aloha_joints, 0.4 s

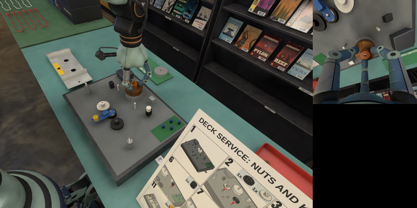R joints -10 6 111 -3 51 -17, 398 66 910, 0 0 -100, 88 47 0, 32, tips 0 -24 147, 21 12 146, -21 12 146. Torso joints 155. Base. Camera 138 -286 1295, 49 45 -75, 72 -69 6
[-0.167, 0.106, 1.945, -0.044, 0.898, -0.302, 0.23, 0.000, -0.024, 0.147, 0.021, 0.012, 0.146, -0.021, 0.012, 0.146, 0.155, 0.000, 0.000, 0.000]

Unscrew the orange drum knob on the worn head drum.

[-0.166, 0.106, 1.944, -0.042, 0.900, 0.537, 0.23, 0.000, -0.024, 0.147, 0.020, 0.012, 0.146, -0.021, 0.012, 0.147, 0.155, 0.000, 0.000, 0.000]
